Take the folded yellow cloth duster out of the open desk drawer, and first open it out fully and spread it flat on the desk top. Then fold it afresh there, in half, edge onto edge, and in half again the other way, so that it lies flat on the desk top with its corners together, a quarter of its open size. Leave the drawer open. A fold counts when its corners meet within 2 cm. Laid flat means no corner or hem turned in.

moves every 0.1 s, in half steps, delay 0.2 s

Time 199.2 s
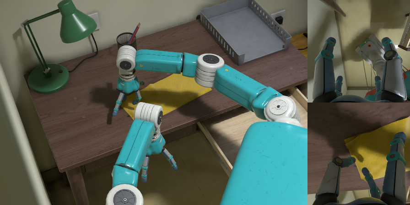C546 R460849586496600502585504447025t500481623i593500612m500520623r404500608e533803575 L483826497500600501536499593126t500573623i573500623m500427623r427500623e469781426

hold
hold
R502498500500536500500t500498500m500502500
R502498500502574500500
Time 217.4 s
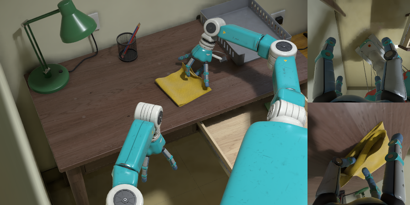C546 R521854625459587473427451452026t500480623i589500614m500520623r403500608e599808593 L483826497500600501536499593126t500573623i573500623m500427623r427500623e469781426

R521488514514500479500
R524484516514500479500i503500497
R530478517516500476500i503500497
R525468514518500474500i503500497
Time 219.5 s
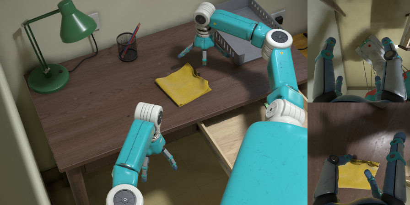C546 R532841633500600500506500400044t500471623i593500612m500529623r403500608e593796594 L483826497500600501536499593126t500573623i573500623m500427623r427500623e469781426

R449514469500470500500
R432522459
R430524459500500500500
R444530465
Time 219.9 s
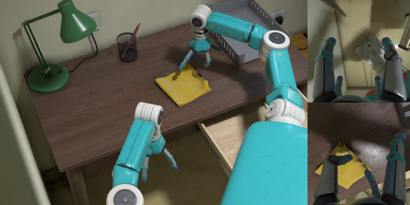C546 R527842630500600500555500417044t500471623i593500612m500529623r403500608e590799595 L483826497500600501536499593126t500573623i573500623m500427623r427500623e469781426

R463540474
R482542482
R493536489
R502524502
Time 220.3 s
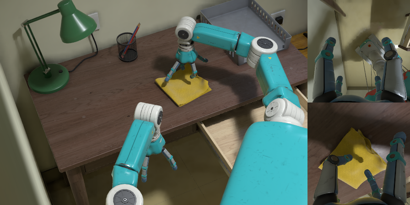C546 R514850622501600500555500417044t500471623i593500612m500529623r403500608e581805594 L483826497500600501536499593126t500573623i573500623m500427623r427500623e469781426

R510514515
R513506525
R513502525
R511498525
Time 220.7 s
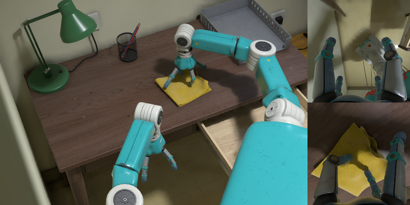C546 R514856622501600500555500417044t500471623i593500612m500529623r403500608e581807594 L483826497500600501536499593126t500573623i573500623m500427623r427500623e469781426

R513498525
R511498525
R510498523
R508498517
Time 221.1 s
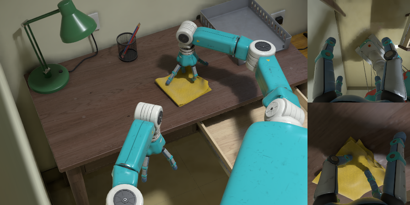C546 R516857628500600500555500417044t500471623i593500612m500529623r403500608e580807594 L483826497500600501536499593126t500573623i573500623m500427623r427500623e469781426

R505500512
R503502506
R502506502
hold
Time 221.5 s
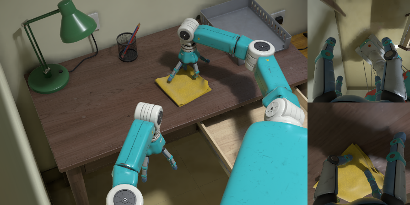C546 R518857632501600500555500417044t500471623i593500612m500529623r403500608e579807594 L483826497500600501536499593126t500573623i573500623m500427623r427500623e469781426

hold
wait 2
Rt500499501
hold
hold
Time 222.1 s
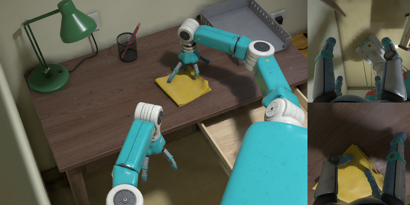C546 R518858632500600500555500417044t500472623i593500612m500529623r403500608e579808594 L483826497500600501536499593126t500573623i573500623m500427623r427500623e469781426

Rt500498500
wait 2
R502496500m500499499
R502490498
R499480494
R496470482
R503470453t500501500m500501501
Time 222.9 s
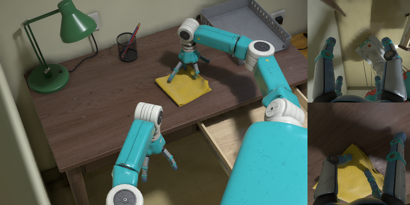C546 R518858632501600500555500417044t500471623i593500612m500528623r403500608e579807594 L483826497500600501536499593126t500573623i573500623m500427623r427500623e469781426

R511478427
R518494418
R519508426e542496500
R517516450
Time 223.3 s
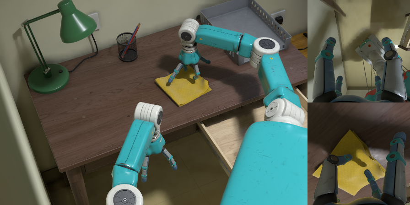C546 R518853623500600500555500417045t500471623i593500612m500529623r403500608e585804595 L483826497500600501536499593126t500573623i573500623m500427623r427500623e469781426

R516518476
R520512496
R523506506
R523500512
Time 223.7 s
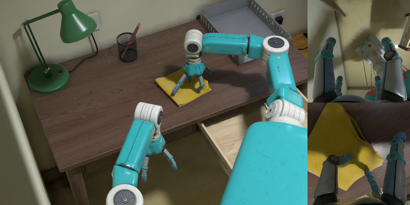C546 R522856612500600500555500416045t500471623i593500612m500529623r403500608e592803594 L483826497500600501536499593126t500573623i573500623m500427623r427500623e469781426

R521498514
R521498514
R519498512
R513498507
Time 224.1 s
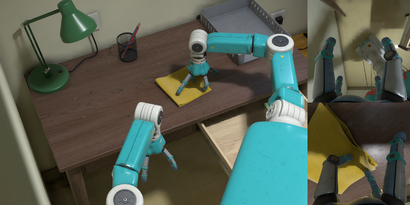C546 R527857614500600500555500417045t500471623i593500612m500529623r403500608e596801594 L483826497500600501536499593126t500573623i573500623m500427623r427500623e469781426

R508500503
R504504502
R502508500
hold
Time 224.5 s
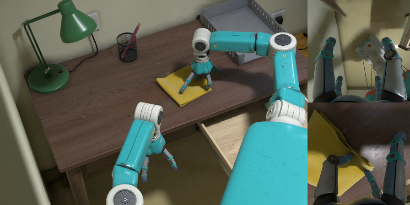C546 R529857616500600500555500417045t500471623i593500612m500529623r403500608e598800594 L483826497500600501536499593126t500573623i573500623m500427623r427500623e469781426

hold
hold
hold
hold
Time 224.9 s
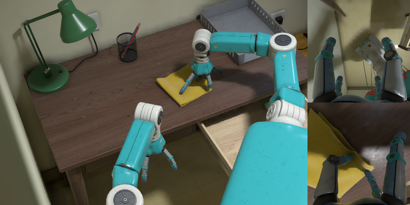C546 R530858616500600500555500417044t500471623i593500612m500529623r403500608e598800594 L483826497500600501536499593126t500573623i573500623m500427623r427500623e469781426

R502500500t500499500
R502494500
R502486500
R498468504
R497450512
R500448522
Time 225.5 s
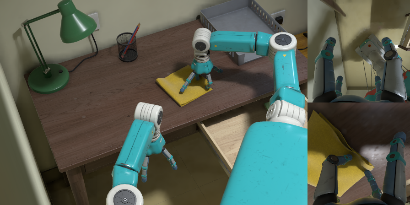C546 R530857616501600500555500417045t500471623i593500612m500529623r403500608e598800594 L483826497500600501536499593126t500573623i573500623m500427623r427500623e469781426

R501456532
R502464542
R502472544
R503482528
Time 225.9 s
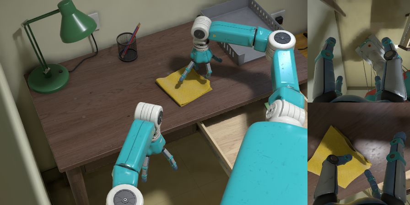C546 R529847622500600500555500417045t500471623i593500612m500529623r403500608e596797594 L483826497500600501536499593126t500573623i573500623m500427623r427500623e469781426

hold
hold
hold
R473504515503486506500
R447510529503474510500
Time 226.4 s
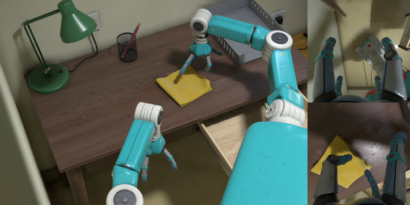C546 R529844627500600500555500417045t500471623i593500612m500529623r403500608e594798594 L483826497500600501536499593126t500573623i573500623m500427623r427500623e469781426

R435512535501468510500
R439510534501468510500
R445514530503472510500
R450520527503474510500
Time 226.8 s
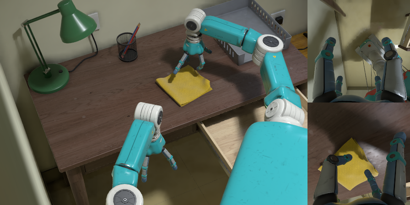C546 R520846632495600500568504427045t500471623i593500612m500529623r403500608e584803595 L483826497500600501536499593126t500573623i573500623m500427623r427500623e468781426

R458524522503478510500
R467522515503484508500
R483512508502490504500
hold
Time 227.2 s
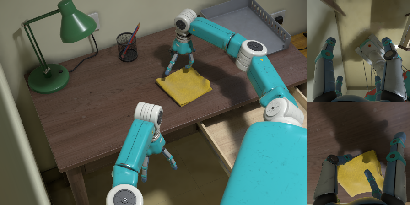C546 R508851638488599500580510441045t500471623i593500612m500529623r403500608e571806593 L483826497500600501536499593126t500573623i573500623m500427623r427500623e469781426

hold
hold
hold
R528496503500514496500t500504500m500495500
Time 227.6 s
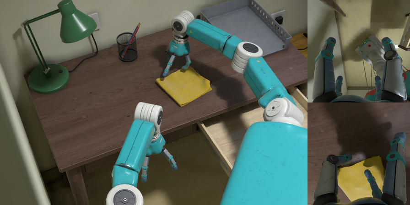C546 R506853639487599500583511445045t500471623i593500612m500529623r403500608e568807592 L483826497500600501536499593126t500573623i573500623m500427623r427500623e469781426

R555494507499528490500t500512500m500489500
R567494507497534488500t500503499i503500497m500494498r501500501
R563494506497534488500t500502500m500497500r501500500
R557496504497532488500t500501500m500499500
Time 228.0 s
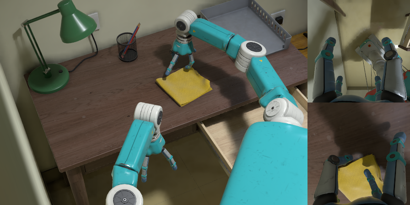C546 R510852640489599501579509439041t500473623i593500612m500527623r403500608e572807593 L483826497500600501536499593126t500573623i573500623m500427623r427500623e469781426

R549500505497528488500t500506499i503500497m500494498r501500500
R534512503499518492500t500502500i504500496m500497500r498500498
R520524500m500498500
R508524499t500503499i503500497m500495498r498500498
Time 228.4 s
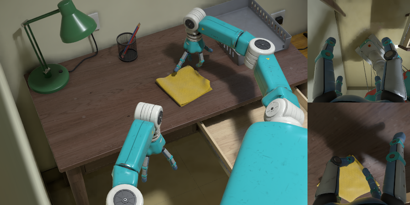C546 R523852641498600500562502422031t500478623i592500612m500522623r406500611e579805594 L483826497500600501536499593126t500573623i573500623m500427623r427500623e469781426

R502518498t500500501i504500496m500499500r497500497
R498514498t500503499i503500497m500495498r498500498
R498508496t500501501i504500496m500501502r496500496
R496502496t500502499m500498500r496500497
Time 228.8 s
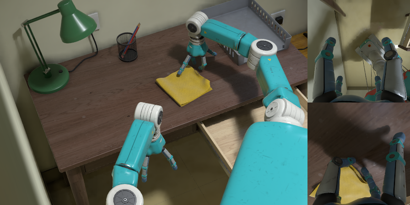C546 R526858642500600500558500418022t500481622i592500612m500516621r408500612e582807594 L483826497500600501536499593126t500573623i573500623m500427623r427500623e469781426

R495498494t500500501m500502502r496500496
R493496495r497500497
R493496495r498500498
R493496495m500501500
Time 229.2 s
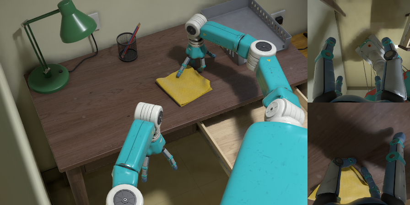C546 R525859641500600500558500418020t500483622i592500612m500516622r406500610e581808594 L483826497500600501536499593126t500573623i573500623m500427623r427500623e469781426

R495496494
R495498494
R493498493
R493496493
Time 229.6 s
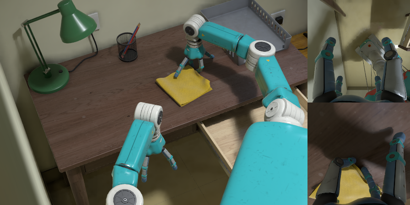C546 R524859640500600500558500418022t500482623i592500612m500517623r404500609e580808594 L483826497500600501536499593126t500573623i573500623m500427623r427500623e469781426

R493496495
R493498495
R495498494
R498496496
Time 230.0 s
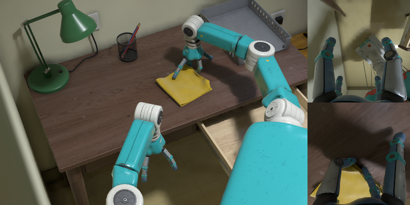C546 R522859639500600500558500418022t500482623i592500612m500518623r404500608e579808594 L483826497500600501536499593126t500573623i573500623m500427623r427500623e469781426

R498496496
hold
hold
hold
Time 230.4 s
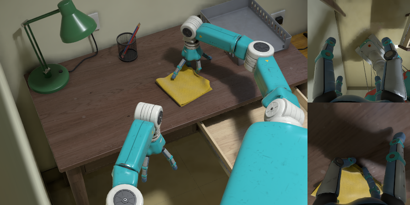C546 R521859638500600500558500418022t500482623i592500612m500518623r404500608e579808594 L483826497500600501536499593126t500573623i573500623m500427623r427500623e469781426

R506496503
R513492509
R517490510
R515486509
R509476509
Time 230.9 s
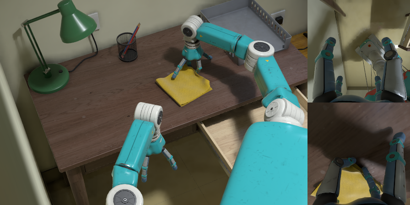C546 R522859638500600500558500418022t500482623i592500612m500518623r404500608e579808594 L483826497500600501536499593126t500573623i573500623m500427623r427500623e469781426

R501468510
R484470504
R468478497
R459484494
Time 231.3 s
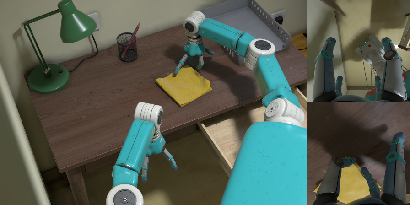C546 R524854641500600500558500418022t500482623i592500612m500518623r404500608e579806594 L483826497500600501536499593126t500573623i573500623m500427623r427500623e469781426

R461486494
R478490496
R494494499
hold
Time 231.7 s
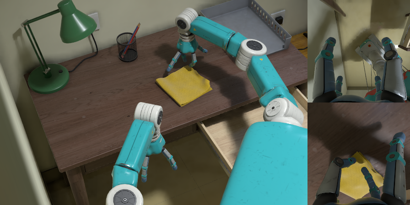C546 R516851640500600500558500418022t500482623i592500612m500518623r404500608e570805593 L483826497500600501536499593126t500573623i573500623m500427623r427500623e469781426

hold
R513474491500506500500t500496500m500504500
R530452479500512500500t500488500m500513500
R547436469500514500500t500480500m500520500
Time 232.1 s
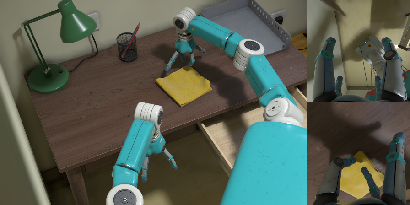C546 R515850640500600500558500418022t500482623i592500612m500518623r404500608e569805593 L483826497500600501536499593126t500573623i573500623m500427623r427500623e469781426

R559432464500516500500t500475500m500526500
R570438459500518500500t500473500m500528500e591464503
R580450456498522500500t500473500m500529500
R584458455498522502500t500472499m500529499
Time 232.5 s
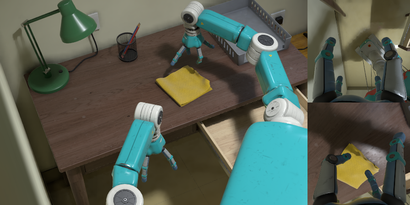C546 R524838634500600501549500413058t500463624i592500612m500535623r404500608e583799595 L483826497500600501536499593126t500573623i573500623m500427623r427500623e469781426

R586460455500518500500t500482499
R578460456500514500500
R568464459498514500500t500497500e543354425
R565468463498516500500t500499500e531396431
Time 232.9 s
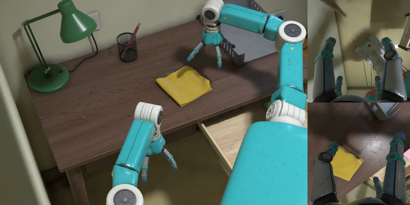C546 R542829624500600501535501406125t500430623i592500612m500569624r404500608e605782590 L483826497500600500536500593126t500573623i573500623m500427623r427500623e469781426

R561472472498514502500m500501500e530428439
R544480479500510500500
R519488490500504500500
hold
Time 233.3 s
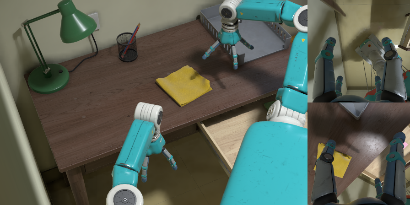C546 R556823617500600500525500403126t500427623i592500612m500572623r404500608e614756574 L483826497500600500536500593126t500573623i573500623m500427623r427500623e468781426

hold
hold
hold
R502498500
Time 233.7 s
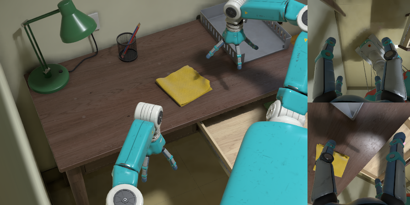C546 R558822615500600500523500403126t500427623i592500612m500573623r404500608e615754572 L483826497500600501536499593126t500573623i573500623m500427623r427500623e469781426

hold
hold
hold
hold
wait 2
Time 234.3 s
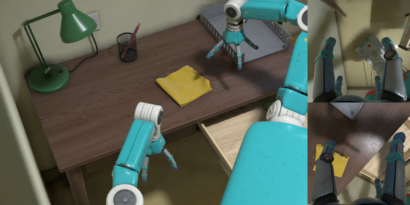C546 R558822615500600500523500403126t500427623i592500612m500573623r404500608e615754572 L483826497500600501536499593126t500573623i573500623m500427623r427500623e469781426

hold
hold
hold
Ri502500498
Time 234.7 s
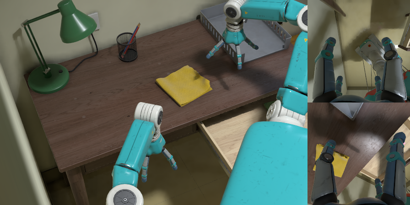C546 R558822615500600500523500403126t500427623i592500612m500573623r404500608e615754572 L483826497500600501536499593126t500573623i573500623m500427623r427500623e469781426

hold
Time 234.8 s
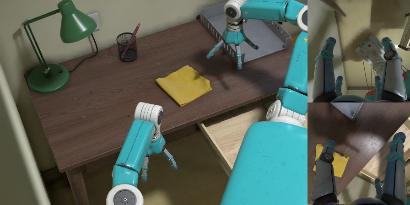C546 R558822615500600500523500403126t500427623i592500612m500573623r404500608e615754572 L483826497500600501536499593126t500573623i573500623m500427623r427500623e469781426

Ri504500496
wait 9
Ri502500498
hold
Ri504500496
done
